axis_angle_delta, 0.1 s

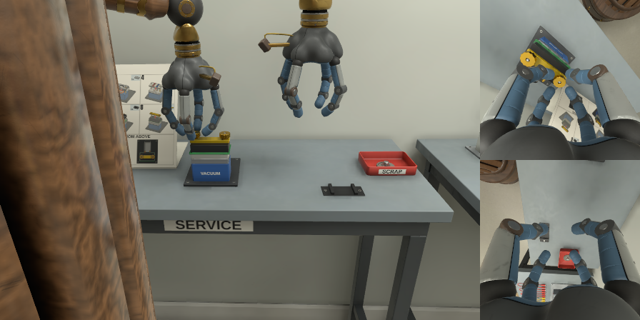R 607 -457 201, 0 0 -100, 68 -73 0, 70, tips 0 -45 179, 44 0 179, 0 45 179, -45 0 179. L 646 -177 142, 0 0 -100, -98 22 0, 38, tips 0 29 179, 28 0 178, 0 -29 179, -29 0 179. Base. Camera -231 -221 465, 90 -7 -43, -9 -100 -2

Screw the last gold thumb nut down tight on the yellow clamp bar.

right position: 0.0 0.0 0.0; gripper: 6.9; thumb: 0.0 0.0 0.0; index: -0.1 0.0 0.0; middle: 0.0 0.0 0.0; ring: 0.0 0.1 0.0
left position: 0.0 0.0 0.0; rotation: 0.00 0.00 1.00 23.8; gripper: 3.8; thumb: 0.0 0.1 -0.1; index: 0.0 0.0 0.0; middle: 0.0 0.1 0.0; ring: 0.0 0.0 -0.1
base: 0.0 0.0 0.0
